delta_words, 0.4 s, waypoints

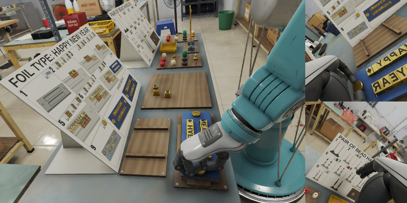R 79 59 953, 0 100 0, -92 0 38, 96, tips 15 -12 123, 21 106 124, 4 106 125. L 55 365 246, 0 100 0, 100 0 7, 9, tips 19 -30 107, 18 -63 108, 7 -45 63. Base. Camera 379, -7 56 82, 99 13 0

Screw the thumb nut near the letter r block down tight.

R right 0 L left 1 down 1 away 1 cw 3 close 9t500485492i503515492m500500500 B500500500
